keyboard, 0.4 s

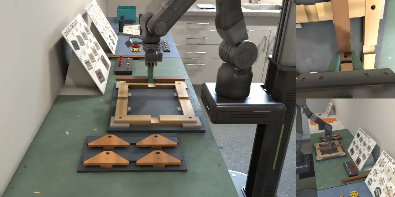R 17 462 1196, 0 100 1, -3 -1 100, 29. Base. Camera 1396, 1 42 91, 100 -2 0

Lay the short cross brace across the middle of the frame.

> d11 f16 s63 x29
